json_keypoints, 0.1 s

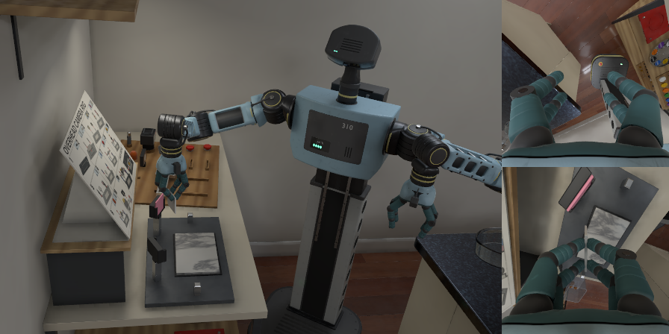R 483 -370 222, -1 1 -100, -84 54 1, 0, tips 19 -6 131, 19 8 131, -19 8 130, -19 -7 131. L 361 301 300, 0 0 -100, 0 -100 0, 60, tips 19 38 131, 19 -38 131, -19 -37 131, -19 38 131. Base. Camera 1510 353 978, -81 -37 -46, -46 89 9
{"right": {"points": [484.2, -371.2, 341.9, 491.4, -375.4, 221.7, 474.5, -364.6, 222.0], "thumb": [18.8, -6.0, 130.8], "index": [18.6, 8.2, 130.5], "middle": [-18.6, 7.8, 130.3], "ring": [-18.6, -6.5, 130.5]}, "left": {"points": [360.8, 300.7, 419.7, 360.8, 260.5, 299.8, 360.9, 340.7, 299.7], "thumb": [18.6, 38.4, 130.8], "index": [18.6, -38.0, 131.0], "middle": [-18.6, -37.4, 131.2], "ring": [-18.6, 37.6, 131.0]}, "base": [0.0, 0.0, 0.000]}

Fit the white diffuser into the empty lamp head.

{"right": {"points": [527.8, -345.8, 339.2, 535.9, -350.2, 219.2, 518.7, -340.1, 219.3], "thumb": [18.8, 5.7, 125.1], "index": [18.6, -11.5, 120.2], "middle": [-18.6, -9.2, 121.1], "ring": [-18.6, 10.5, 121.1]}, "left": {"points": [361.1, 300.6, 419.6, 361.0, 260.3, 299.7, 361.0, 340.6, 299.5], "thumb": [18.6, 38.7, 130.8], "index": [18.6, -37.3, 130.5], "middle": [-18.6, -37.7, 131.2], "ring": [-18.6, 38.0, 131.0]}, "base": [0.0, -0.1, 0.000]}
